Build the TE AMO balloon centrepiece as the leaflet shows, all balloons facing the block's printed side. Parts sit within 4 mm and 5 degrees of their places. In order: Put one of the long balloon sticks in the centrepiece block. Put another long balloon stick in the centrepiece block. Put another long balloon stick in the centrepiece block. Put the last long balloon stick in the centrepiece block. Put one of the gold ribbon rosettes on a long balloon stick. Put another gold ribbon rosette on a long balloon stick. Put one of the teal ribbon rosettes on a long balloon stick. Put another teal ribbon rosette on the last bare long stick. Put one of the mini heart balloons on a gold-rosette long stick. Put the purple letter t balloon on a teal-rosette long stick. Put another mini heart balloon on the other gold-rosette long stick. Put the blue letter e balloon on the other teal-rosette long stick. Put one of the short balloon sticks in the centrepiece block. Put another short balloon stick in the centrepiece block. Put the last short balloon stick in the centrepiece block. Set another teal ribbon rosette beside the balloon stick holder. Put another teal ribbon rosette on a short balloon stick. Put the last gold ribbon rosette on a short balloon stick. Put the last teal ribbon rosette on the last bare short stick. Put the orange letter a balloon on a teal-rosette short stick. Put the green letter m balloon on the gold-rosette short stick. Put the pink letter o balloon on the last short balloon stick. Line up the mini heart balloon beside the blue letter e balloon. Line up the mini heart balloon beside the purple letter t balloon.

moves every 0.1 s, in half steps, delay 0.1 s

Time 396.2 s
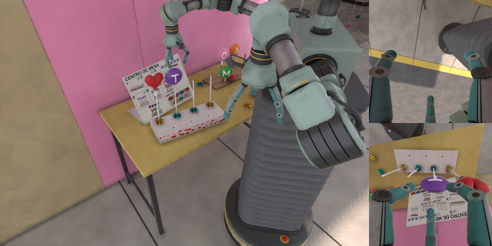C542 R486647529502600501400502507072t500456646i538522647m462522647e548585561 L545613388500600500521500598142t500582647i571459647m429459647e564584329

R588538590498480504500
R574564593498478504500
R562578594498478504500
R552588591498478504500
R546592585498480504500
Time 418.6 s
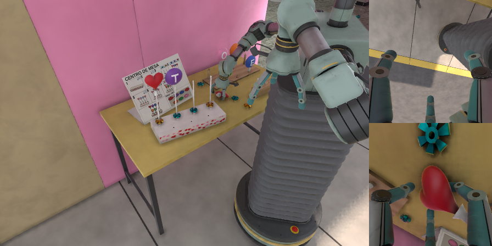C542 R552742591494597525426512434077t500453646i540523646m460523647e606644604 L564613403500600500521500598142t500582647i571459647m429459647e583584342

R502492502t500497500i503502500m497502500
R502492500t500489500i510505500m490506500
R502492500t500484500i514508500m486508500
Ri514508500m486508500
Rt500490500
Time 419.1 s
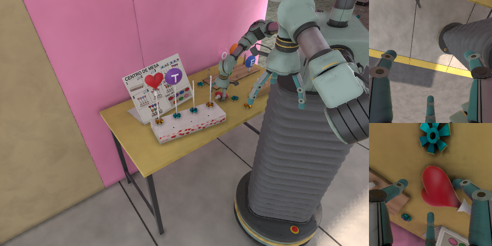C542 R552740591494597525426512434108t500437647i553531647m447531647e606643605 L564613403500600500521500598142t500582647i571459647m429459647e583584342

R502496500
hold
hold
hold
hold
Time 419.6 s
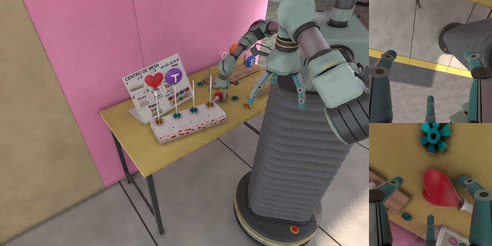C542 R552740592494597525426512434121t500431647i559534647m441534647e606643605 L564613403500600500521500598142t500582647i571459647m429459647e583584342

hold
hold
hold
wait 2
R502498498498498500500
R502498498496494500500
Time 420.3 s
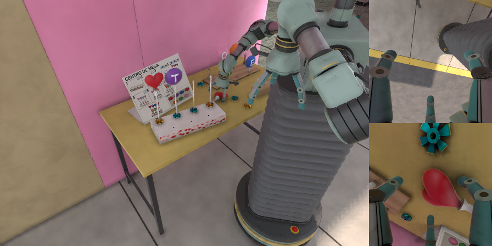C542 R552740592494597525426512434121t500431647i559534647m441534647e606643605 L564613403500600500521500598142t500582647i571459647m429459647e583584342

R502500498494492498500
R502500498492492499500
R502502496492492499500
R502500496492492499500e496494500
R502500496492492499500
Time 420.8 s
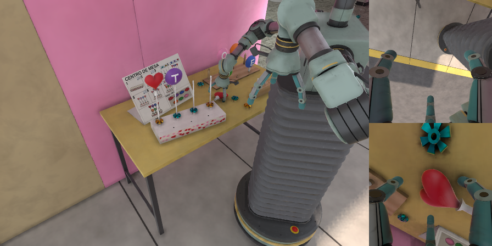C542 R552741591493598521429510431121t500431647i559534647m441534647e607642605 L564613403500600500521500598142t500582647i571459647m429459647e583584342

R502500498492492499500
R502500498492492497500
R502500498492492497500
R502500496492492499500
R502500496492492499500
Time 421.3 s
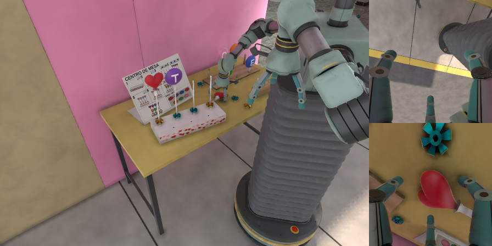C542 R552741590494599515433507426121t500431647i559534647m441534647e607641606 L564613403500600500521500598142t500582647i571459647m429459647e583584342

R502500496492490499500
R500500494492490499500
R502500494492492499500
R502500494492492499500
R502500494492492499500
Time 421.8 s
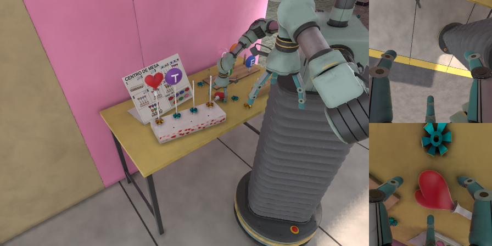C542 R552742589495599509438504422121t500431647i559534647m441534647e608641606 L564613403500600500521500598142t500582647i571459647m429459647e583584342

R502500496492492499500
R502500496492492497500
R502502496492490497500
R502502494492490499500
R502502494492492499500
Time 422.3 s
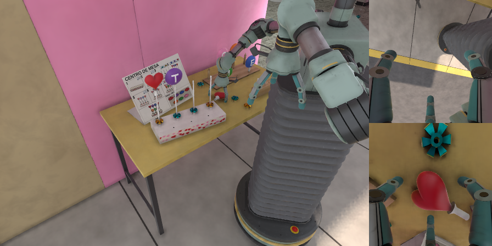C542 R552743588496600502443500418121t500431647i559534647m441534647e608642606 L564613403500600500521500598142t500582647i571459647m429459647e583584342

R502500496492492499500
R502502496492492499500
R502504496494492498500
R502508496
hold
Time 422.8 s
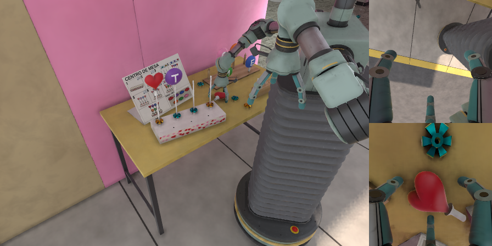C542 R552743587497600497448496415121t500431647i559534647m441534647e608642606 L564613403500600500521500598142t500582647i571459647m429459647e583584342

R502504498498498500500
hold
Rt500506500i497498500m503498500
Rt500513500i490494500m509494500
Ri490494500m509494500
